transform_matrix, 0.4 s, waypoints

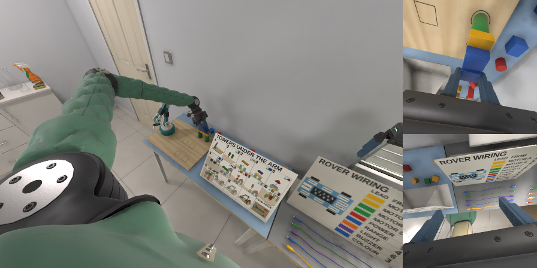R 644 -301 1157, 0 0 -100, 0 -100 0, 110. L 762 427 843, -5 -50 -86, 99 -10 0, 34. Base. Head 33 44. Camera 132 46 1513, 60 39 -70, 55 -84 0
right matrix: 1.000 0.000 -0.002 0.644 0.000 -1.000 -0.003 -0.301 -0.002 0.003 -1.000 1.157; gripper: 0.110
left matrix: 0.087 0.995 -0.051 0.762 0.860 -0.101 -0.501 0.427 -0.503 0.000 -0.864 0.843; gripper: 0.034
base: 0.000 0.000 0.000
head: 0.578 0.767

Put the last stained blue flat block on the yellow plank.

right matrix: 1.000 0.000 -0.001 0.643 0.000 -1.000 -0.002 -0.301 -0.001 0.002 -1.000 1.157
left matrix: 0.096 0.994 -0.051 0.762 0.860 -0.108 -0.498 0.426 -0.501 0.004 -0.865 0.838; gripper: 0.052
base: 0.000 -0.001 0.000
head: 0.568 0.770
